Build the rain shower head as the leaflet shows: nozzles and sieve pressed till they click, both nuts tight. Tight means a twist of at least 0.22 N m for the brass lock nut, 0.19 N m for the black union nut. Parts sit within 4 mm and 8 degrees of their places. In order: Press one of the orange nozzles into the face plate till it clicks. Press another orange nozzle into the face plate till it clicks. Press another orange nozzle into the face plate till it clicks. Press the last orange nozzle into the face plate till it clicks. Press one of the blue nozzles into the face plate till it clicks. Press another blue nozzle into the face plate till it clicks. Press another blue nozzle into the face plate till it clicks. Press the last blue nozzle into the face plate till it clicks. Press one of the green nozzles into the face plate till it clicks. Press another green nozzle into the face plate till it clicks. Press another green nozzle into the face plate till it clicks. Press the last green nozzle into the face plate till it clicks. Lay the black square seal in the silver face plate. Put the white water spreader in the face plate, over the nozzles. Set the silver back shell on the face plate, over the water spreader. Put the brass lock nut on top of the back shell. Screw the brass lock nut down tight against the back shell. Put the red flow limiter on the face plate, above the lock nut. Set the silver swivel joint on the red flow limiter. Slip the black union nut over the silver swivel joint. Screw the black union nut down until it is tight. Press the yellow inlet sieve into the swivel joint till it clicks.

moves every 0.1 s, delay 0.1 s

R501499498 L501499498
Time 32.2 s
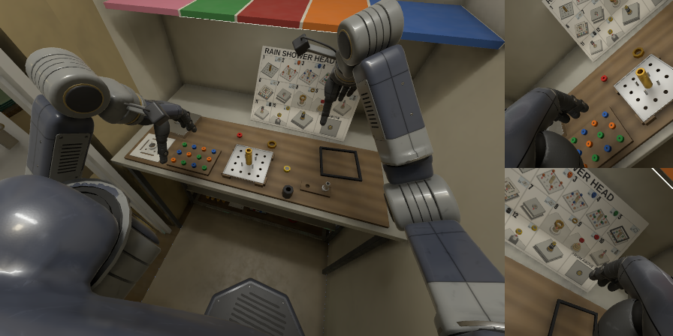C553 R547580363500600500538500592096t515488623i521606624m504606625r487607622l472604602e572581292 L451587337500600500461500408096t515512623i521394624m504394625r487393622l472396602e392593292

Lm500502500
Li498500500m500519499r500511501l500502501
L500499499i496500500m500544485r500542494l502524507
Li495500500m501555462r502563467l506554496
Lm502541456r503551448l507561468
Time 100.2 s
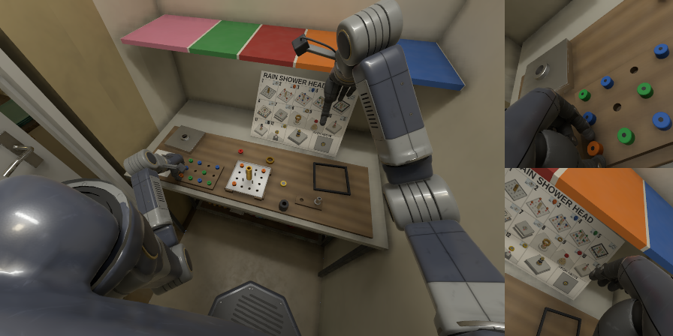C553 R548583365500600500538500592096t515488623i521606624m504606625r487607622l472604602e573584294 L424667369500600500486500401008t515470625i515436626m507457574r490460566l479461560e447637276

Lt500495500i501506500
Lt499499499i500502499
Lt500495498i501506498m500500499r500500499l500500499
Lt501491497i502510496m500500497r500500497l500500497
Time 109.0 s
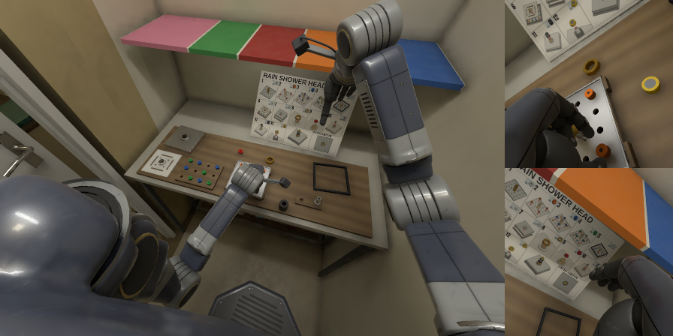C553 R548583365500600500538500592096t515488623i521606624m504606625r487607622l472604602e573584294 L502661352500600500486500401013t515474625i515433625m506457572r490460563l478461557e452637269

Ll500500502
Lr500500502
L499500499r500499501
hold
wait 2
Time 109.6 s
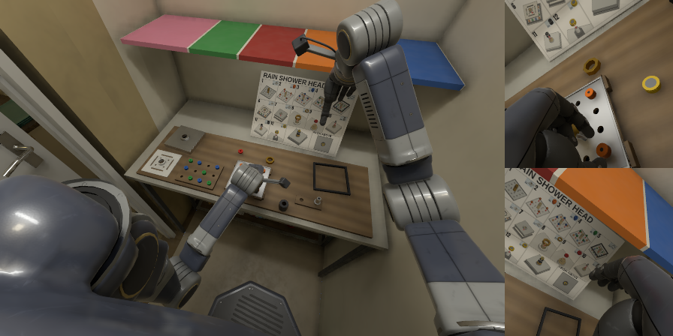C553 R548583365500600500538500592096t515488623i521606624m504606625r487607622l472604602e573584294 L502661352500600500486500401013t515474625i515433625m506457574r490460566l479461559e452637269

L500488499t500503500i500497500
L500475499
L499466501500499500500
L495465504500498500500
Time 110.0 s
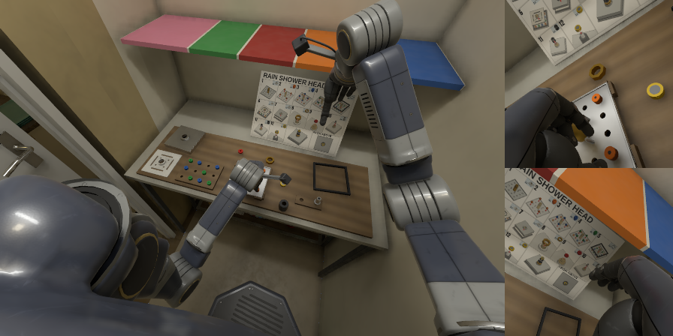C553 R548583365500600500538500592096t515488623i521606624m504606625r487607622l472604602e573584294 L502654352500600500486500401017t515476625i516430625m506457574r490460566l479461559e452637271

L483476512500494501500
L471489520500490501500
L465497524500488500500
L464499525500488500500
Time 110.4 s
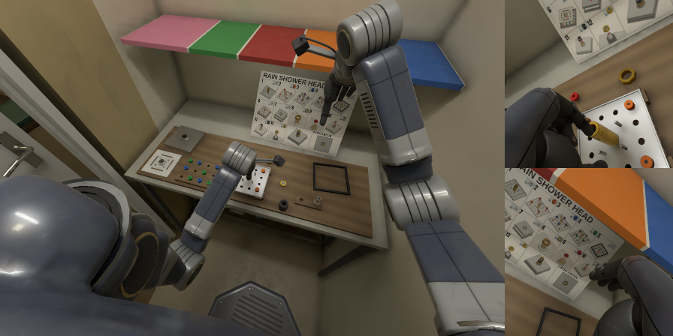C553 R548583365500600500538500592096t515488623i521606624m504606625r487607622l472604602e572584294 L493645359500600500498500400018t515477625i516430625m506457574r490460566l479461559e453636279

L463503525500487500500
L463508524500485500500
L464514523500484500500
L466518522501484500500
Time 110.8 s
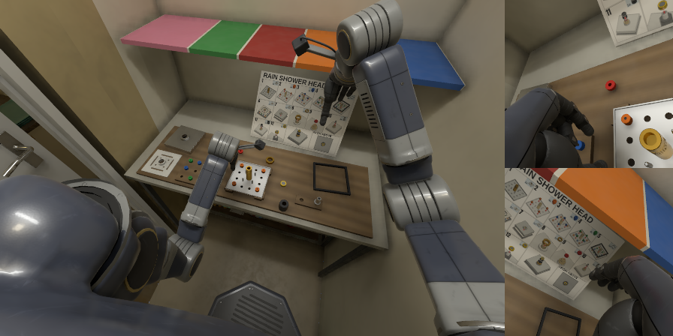C553 R548583365500600500538500592096t515488623i521606624m504606625r487607622l472604602e573584294 L477648370500600500519500402018t515477625i516430625m506457574r490460566l479461559e453636282

L468519521501484501500
L470519519500484501500
L476520513500488500500
L484519508501493500500
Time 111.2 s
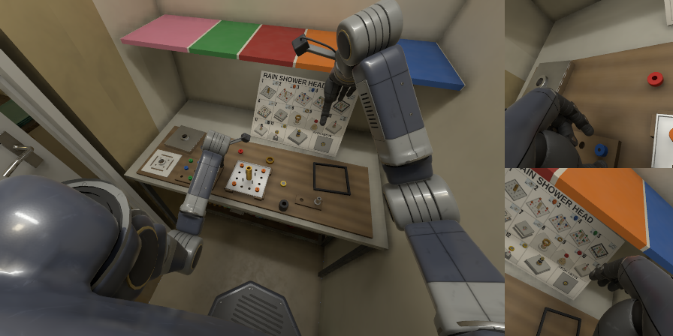C553 R548583365500600500538500592096t515488623i521606624m504606625r487607622l472604602e573584294 L463657379500600499541499409018t515477625i516430625m506457574r490460566l479461559e452635285

L492511503501497501500
hold
hold
hold
hold
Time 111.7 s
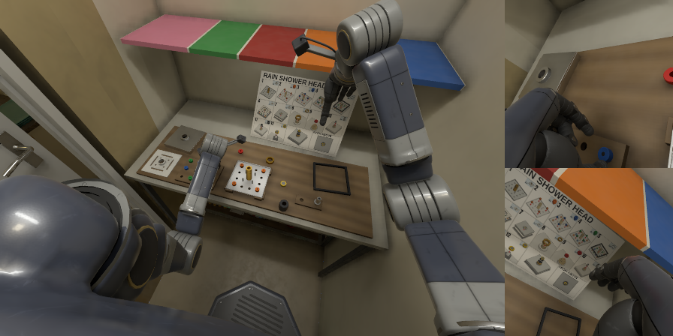C553 R548583365500600500538500592096t515488623i521606624m504606625r487607622l472604602e573584294 L460661381500600500545500411018t515477625i516430625m506457574r490460566l479461559e452635285

hold
hold
L501499499
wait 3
L500500498
L500503496
L500504495
